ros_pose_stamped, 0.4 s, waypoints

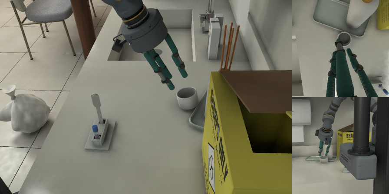R 651 189 89, 44 8 -90, 59 -78 22, 43. Base. Camera 663 -427 540, -12 75 -65, 99 11 -6
pose: {position: {x: 0.6509, y: 0.1890, z: 0.0894}, orientation: {x: 0.916, y: 0.332, z: 0.224, w: 0.039}}
gripper: {position: 0.0434}
base: {forward: 0.0000, left: 0.0000, turn_left: 0.000}

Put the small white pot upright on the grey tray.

pose: {position: {x: 0.6744, y: 0.1729, z: 0.0905}, orientation: {x: 0.896, y: 0.387, z: 0.215, w: 0.026}}
gripper: {position: 0.0883}
base: {forward: 0.0000, left: 0.0002, turn_left: 0.000}
